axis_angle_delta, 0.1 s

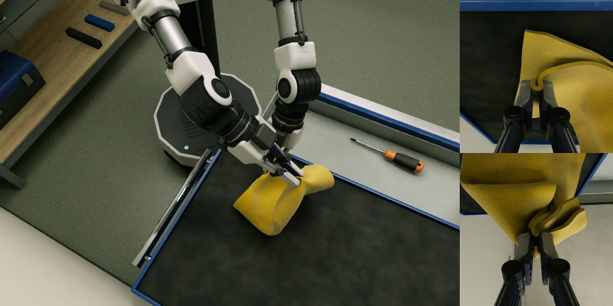R 837 47 1147, 55 56 -62, -71 71 0, 7. L 744 47 1007, 29 -31 -90, 74 67 0, 5. Camera 1087 -117 1766, -47 9 -88, 28 96 -5

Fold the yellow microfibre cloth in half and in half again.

right position: 0.0 0.0 0.0; gripper: 0.7
left position: -0.5 0.1 -0.8; rotation: 0.71 0.68 0.17 0.1; gripper: 0.4
